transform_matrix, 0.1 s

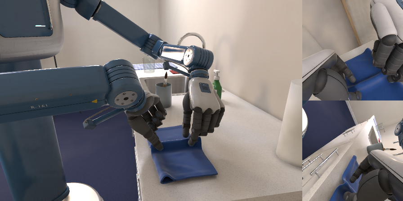R 651 117 952, 33 35 -88, -74 67 -1, 15, tips 21 41 176, 22 93 178, 9 62 105, -14 57 93, -30 55 84. L 726 197 953, -14 -16 -98, -74 68 -1, 15, tips 21 -41 177, 22 -92 178, 9 -62 105, -14 -57 93, -30 -56 85. Camera 975 -322 1282, -58 75 -33, 80 60 -3
right matrix: -0.586 -0.739 0.331 0.651 -0.652 0.673 0.348 0.117 -0.481 -0.012 -0.877 0.952; gripper: 0.015; thumb: 0.021 0.041 0.176; index: 0.022 0.093 0.178; middle: 0.009 0.062 0.105; ring: -0.014 0.057 0.093; little: -0.030 0.055 0.084
left matrix: -0.663 -0.736 -0.137 0.726 -0.717 0.677 -0.165 0.197 0.214 -0.011 -0.977 0.953; gripper: 0.015; thumb: 0.021 -0.041 0.177; index: 0.022 -0.092 0.178; middle: 0.009 -0.062 0.105; ring: -0.014 -0.057 0.093; little: -0.030 -0.056 0.085

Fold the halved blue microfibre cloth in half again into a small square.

right matrix: -0.586 -0.739 0.331 0.650 -0.652 0.673 0.349 0.117 -0.481 -0.012 -0.877 0.947; gripper: 0.019; thumb: 0.021 0.038 0.176; index: 0.022 0.096 0.178; little: -0.029 0.055 0.084
left matrix: -0.666 -0.732 -0.139 0.727 -0.714 0.681 -0.165 0.196 0.215 -0.011 -0.977 0.949; gripper: 0.019; thumb: 0.021 -0.038 0.177; index: 0.022 -0.095 0.178; middle: 0.009 -0.061 0.105
